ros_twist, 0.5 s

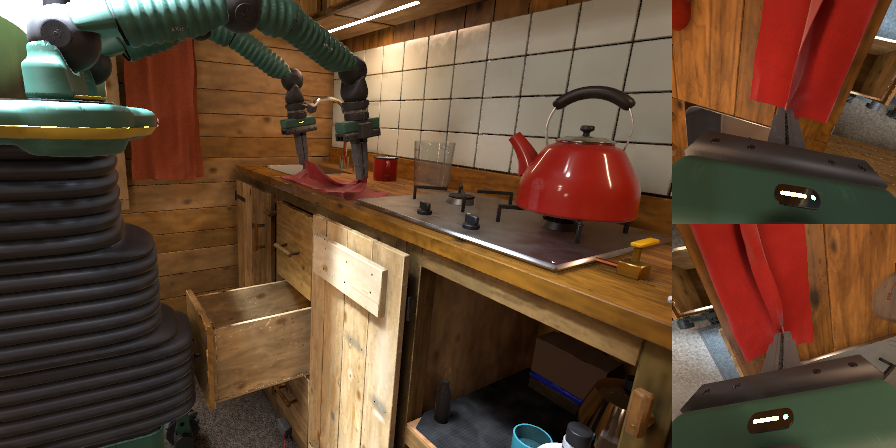R 700 -148 978, 17 2 -99, 98 8 17, 3. L 669 204 978, 17 1 -99, -98 -9 -17, 2. Base. Camera 164 -1095 1117, 43 87 -25, 90 -43 4

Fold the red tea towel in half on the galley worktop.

right_twist: {linear: {x: 0.010, y: 0.001, z: -0.011}, angular: {x: 0.00, y: -0.01, z: 0.01}}
right_gripper: {position: 0.000}
left_twist: {linear: {x: 0.010, y: 0.001, z: -0.013}, angular: {x: 0.00, y: 0.00, z: 0.00}}
left_gripper: {position: 0.000}
cmd_vel: {linear: {x: 0.000, y: 0.000}, angular: {z: 0.000}}
